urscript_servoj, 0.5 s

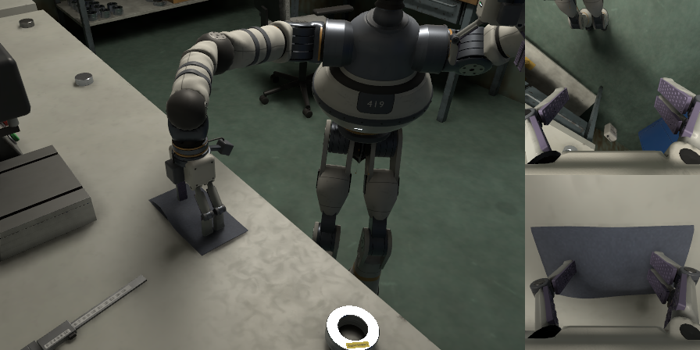R joints 121 39 72 49 -76 -92 54, 532 -367 10, 0 0 -100, 70 71 0, 104. L joints 157 45 90 107 -42 -112 72, 259 181 234, 0 0 -100, 0 100 0, 120. Torso joints 414. Camera 1208 -150 642, -79 -10 -61, -13 99 1
servoj([2.1035, 0.6735, 1.2652, 0.8546, -1.3274, -1.6062, 0.9349]) # right
rq_move(34) # right
servoj([2.7387, 0.7784, 1.5693, 1.8597, -0.7294, -1.9472, 1.2518]) # left
rq_move(0) # left
set_torso([0.414])

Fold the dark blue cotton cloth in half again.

servoj([2.1482, 0.7928, 1.2491, 1.0837, -1.3376, -1.5897, 0.6136]) # right
servoj([2.7407, 0.7771, 1.5702, 1.8578, -0.7289, -1.9484, 1.2522]) # left
